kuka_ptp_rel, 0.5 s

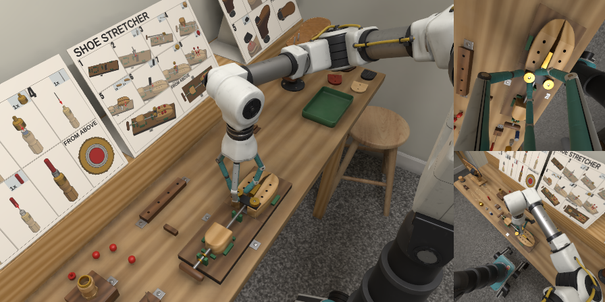R joints 56 29 -72 103 -119 96 79, 423 -21 69, 0 0 -100, -98 20 0, 27, tips 0 -20 199, 18 10 199, -16 10 199. Torso joints 422. Base. Camera 125 551 835, 36 -62 -69, -87 -50 0

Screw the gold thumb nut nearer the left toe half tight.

PTP_REL {A1 6.53, A2 0.54, A3 -8.19, A4 -0.38, A5 4.49, A6 -5.36, A7 -58.67}
GRIP(31.1)
SET_thumb({thumb_x 0.0, thumb_y -2.1, thumb_z 1.0})
SET_index({index_x 1.4, index_y 0.6, index_z 0.0})
SET_middle({middle_x -1.3, middle_y 0.2, middle_z 0.1})
